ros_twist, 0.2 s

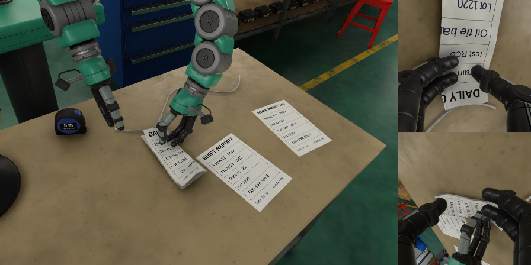R 672 -70 108, 57 0 -82, -77 34 -54, 42, tips 0 -30 146, 12 29 146, -12 28 146. L 735 41 22, -8 -43 -90, -16 -89 43, 14, tips 0 16 146, 12 -15 147, -12 -16 147. Camera 1099 -372 602, -39 60 -70, 74 66 14

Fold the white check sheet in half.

right_twist: {linear: {x: 0.000, y: 0.000, z: 0.000}, angular: {x: 0.00, y: 0.00, z: 0.00}}
right_gripper: {position: 0.041}
right_thumb: {thumb_x: 0.000, thumb_y: 0.000, thumb_z: 0.000}
right_index: {index_x: 0.000, index_y: 0.000, index_z: 0.000}
right_middle: {middle_x: 0.000, middle_y: 0.000, middle_z: 0.000}
left_twist: {linear: {x: -0.004, y: -0.001, z: 0.014}, angular: {x: -0.02, y: 0.01, z: 0.00}}
left_gripper: {position: 0.021}
left_thumb: {thumb_x: 0.000, thumb_y: 0.000, thumb_z: 0.000}
left_index: {index_x: 0.000, index_y: 0.000, index_z: 0.000}
left_middle: {middle_x: 0.000, middle_y: 0.000, middle_z: 0.000}
